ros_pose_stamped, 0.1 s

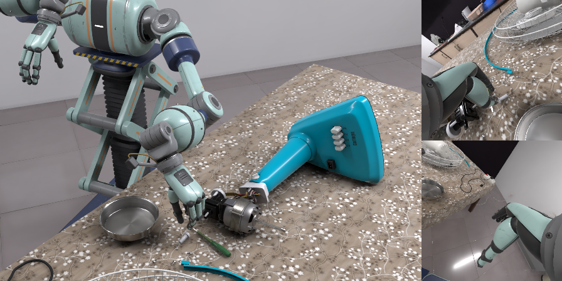R 450 52 282, 0 0 -100, 100 0 0, 96, tips 15 -12 123, 21 106 124, 4 106 125, -13 107 122. L 624 568 57, 1 1 -100, -31 -95 -1, 6, tips 15 -31 124, 16 -62 125, 6 -44 75, -10 -40 66. Camera 1455 1002 877, -77 -34 -53, -41 91 1
right_pose: {position: {x: 0.4504, y: 0.0517, z: 0.2821}, orientation: {x: -0.707, y: -0.707, z: 0.000, w: 0.000}}
right_gripper: {position: 0.0960}
right_thumb: {thumb_x: 0.0149, thumb_y: -0.0119, thumb_z: 0.1231}
right_index: {index_x: 0.0211, index_y: 0.1056, index_z: 0.1242}
right_middle: {middle_x: 0.0039, middle_y: 0.1063, middle_z: 0.1253}
right_ring: {ring_x: -0.0126, ring_y: 0.1067, ring_z: 0.1216}
left_pose: {position: {x: 0.6237, y: 0.5676, z: 0.0566}, orientation: {x: -0.988, y: 0.155, z: -0.003, w: 0.005}}
left_gripper: {position: 0.0063}
left_thumb: {thumb_x: 0.0148, thumb_y: -0.0315, thumb_z: 0.1244}
left_index: {index_x: 0.0158, index_y: -0.0617, index_z: 0.1253}
left_middle: {middle_x: 0.0063, middle_y: -0.0440, middle_z: 0.0746}
left_ring: {ring_x: -0.0100, ring_y: -0.0404, ring_z: 0.0657}

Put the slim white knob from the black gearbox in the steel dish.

left_pose: {position: {x: 0.6267, y: 0.5674, z: 0.0348}, orientation: {x: -0.994, y: 0.112, z: -0.002, w: 0.005}}
left_gripper: {position: 0.0066}
left_thumb: {thumb_x: 0.0145, thumb_y: -0.0308, thumb_z: 0.1244}
left_index: {index_x: 0.0157, index_y: -0.0619, index_z: 0.1253}
left_middle: {middle_x: 0.0062, middle_y: -0.0440, middle_z: 0.0745}
left_ring: {ring_x: -0.0100, ring_y: -0.0404, ring_z: 0.0658}
